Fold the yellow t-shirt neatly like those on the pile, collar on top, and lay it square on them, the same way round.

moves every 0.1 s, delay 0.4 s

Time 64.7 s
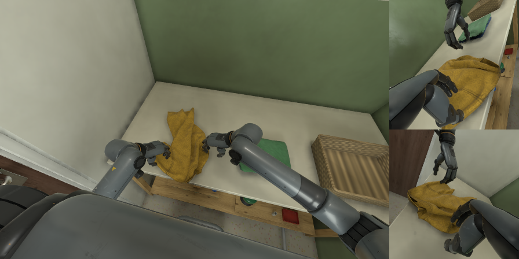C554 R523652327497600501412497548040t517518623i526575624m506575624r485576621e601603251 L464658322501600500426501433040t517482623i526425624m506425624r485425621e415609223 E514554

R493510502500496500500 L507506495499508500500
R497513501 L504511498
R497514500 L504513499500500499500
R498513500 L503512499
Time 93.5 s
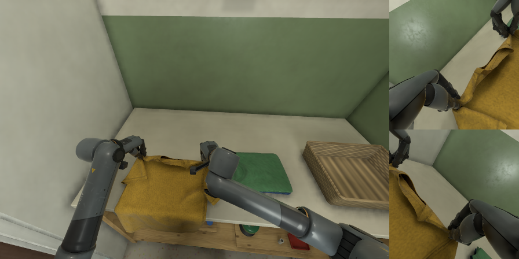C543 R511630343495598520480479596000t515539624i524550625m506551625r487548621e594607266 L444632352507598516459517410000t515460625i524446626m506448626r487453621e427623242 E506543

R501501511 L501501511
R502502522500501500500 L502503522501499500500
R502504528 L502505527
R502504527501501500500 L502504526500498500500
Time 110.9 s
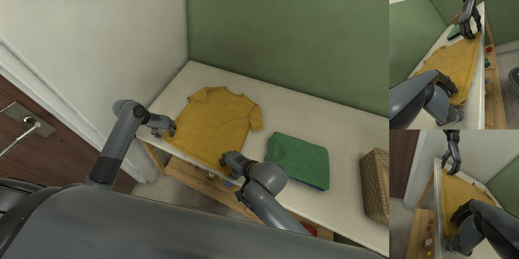C557 R536649297497600503449495586039t517519623i526574625m506575624r485575621e599605205 L468651341501600501403502475038t517481623i526426624m506426624r485425621e425617252 E511557

Rt500503500i499494500m500495500r500496500 Lt499497500i500504500m500504500r501506499
Rt500504500i499493499m500495500r500496500 Lt500496500i500504500m500504500r501506499
Rm500495500r500496500 Lt500496500i500504500m500504500r501506500
Rt500504500i499493499m500495500r500496500 Lt500496500i500505500m500504500
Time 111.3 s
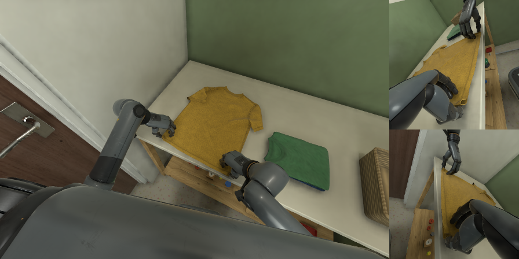C557 R536649297497600503449495586028t517524623i526569625m506569624r485570621e599605205 L468651341501600500403501475029t517475623i526430624m506431624r486433621e424617253 E511557

Rt500504500m500495500r500496500 Lt500496500m500504500r500505500
Rt500504500i500495500m500495500r500496500 Lt500496500i500505500m500504500r501506500
Rt500504500i500495500m500495500r500496500 Lt500496500i499506500m500504500r501506500
Rt500504500i500495500m500494500r500496500 Lt500496500m500504500r501506500
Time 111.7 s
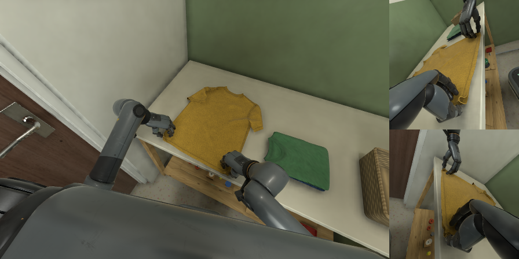C557 R536649297497600503449495586019t517528623i525564625m506563625r486565621e599605205 L468651341501600500403501475021t517471623i525432625m506435624r486440621e424617253 E511557

Rt500504500i499494500m500494500r500496500 Lt500496500i500501499m500504500r501506499
Rt500505500i499493499m500494499r500496500 Lt500496500m500505500r500505499
Rt500505500i499493499m500494499r500496500 Lt500496500m500505500
R500499497t500505500i499492499m500494499r500496500 L497500498t500495500m500505500r500502500
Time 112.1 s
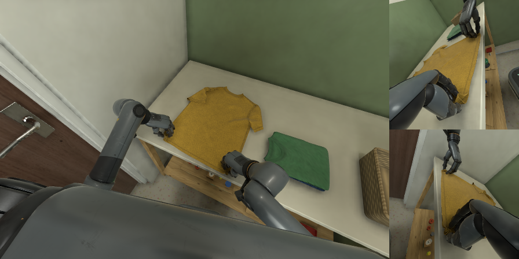C557 R536649297497600503449495586009t517533624i525559625m506558625r486560621e599605205 L468651341502600500403502475012t517466624i525436625m506440624r487447622e424617253 E511557

R498494495t500505500m500495500r500496500 L496495495t500495500i500499500m500505500
R495494493t500506500r500496500 L494495492t500495500m500505500
R493497490t500508499i500496499r500496500 L493497490t500494500m500506500
R493499489t501508498m500497498r500495500 L493499489t500493499m500503498r500496500
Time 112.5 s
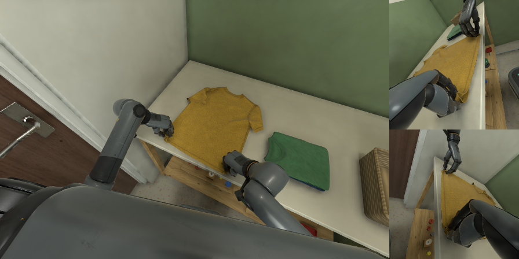C557 R536648297497600503449496586000t517537624i524554625m506552625r487555621e599605205 L468651341501600500403501476005t517462624i525436624m506445625r487452621e424617253 E511557

R493500489t502518493i499491496m500492496 L493500489t502484494i499508498m500507496
R493500489t503528487i499485493m500489494 L494501489t503473488i499514496m500511494r500497500
R494500488t504532485i499483492m500487494 L494500488t504469485i499517495m500514494
R494500489t504530486 L494499489
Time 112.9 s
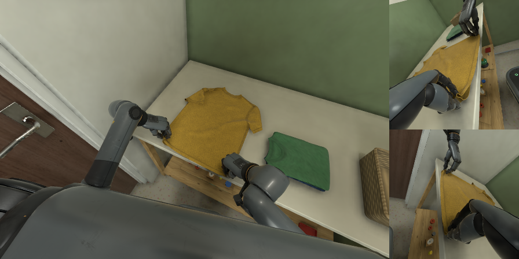C557 R534647293497600503449496586000t517538625i524549625m506551626r487551621e598604202 L466649337501600500403501475003t517460625i525435624m506447627r487453621e423617249 E511557

R494501489 L494500489m500514493
R496501493t505526487m500491495 L496500493
R498500497
hold
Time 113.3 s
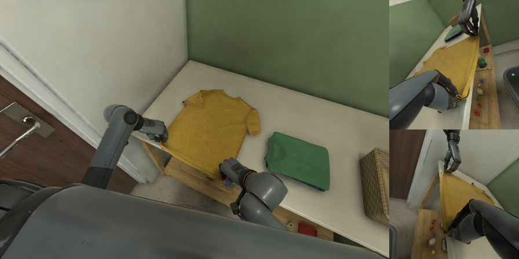C557 R531647288497600503449496586000t516544623i524549624m506549626r487548621e596604198 L463649332501600500403501475000t517457624i525440624m506445627r487449621e422616244 E511557

hold
hold
Rt502498501i500502500m500504499r500504500
hold
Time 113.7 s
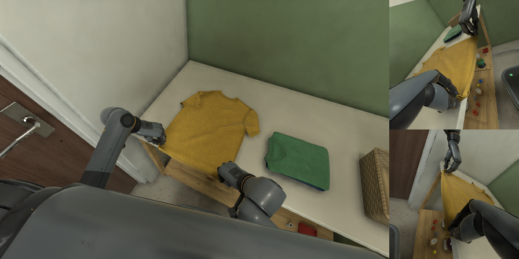C557 R530647286497600503449496586000t515545623i524549624m506547625r487548621e595603196 L462649330501600500403501475000t517457624i525440624m506445627r487449621e421616241 E511557

hold
Rt501508497i500495498m500499499
Rt502515494i499491496m500496498
Rt502517493i499490496m500495498
Rt503518493i499489496
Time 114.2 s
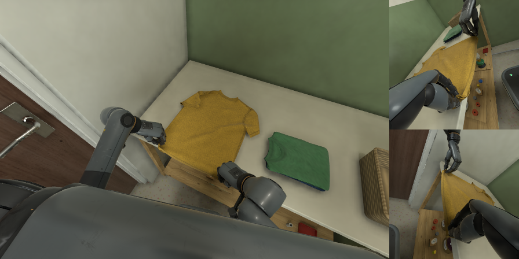C557 R530647286497600503449496586000t516543624i524552625m506550625r487550621e595603196 L462649330501600500403501475000t517457624i525440624m506445627r487449621e421616241 E511557

Rt503519492i499488495m500494497
Rt503515494i499490496m500495498
Rt502510496i499493497m500496498
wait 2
Rt503513495i499491497
Rt503514495i499491497
Rt503513495i499491496
Rt502510496i499493497m500497498
Rt502508497i500494498m500497499
Rt502512495i499492496m500496498
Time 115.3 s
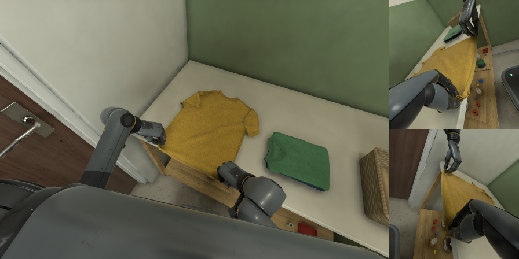C557 R530647286497600503449496586000t516544623i524552625m506551625r487551621e595603196 L462649330501600500403501475000t517457624i525440624m506445627r487449621e421616241 E511557

Rt503515494i499490496m500495498
Rt502512495i499492496m500496498
Rt503515494i499490496m500495498
hold
R499500498t503517493i499489495m500494497 L498500498
R497500494t503514494i499491496m500495497 L496500494
R496500493t503513495 L495499492
R497500496t503516494i499490496
Rt503518492i499488495m500494497
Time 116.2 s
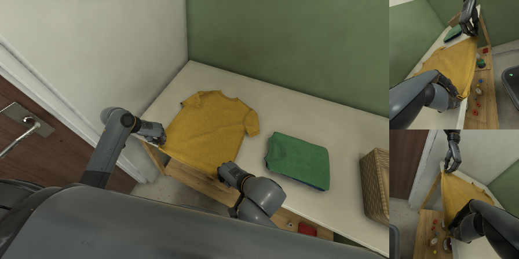C557 R530647286497600503449496586000t516545623i524551625m506551625r487551621e595603196 L462649329501600500403501475000t517457624i525440624m506445627r487449621e421616241 E511557

R500500500t503517493i499489495m500495497
Rt503513495i499491496m500495498
Ri499490496
Rt503515494
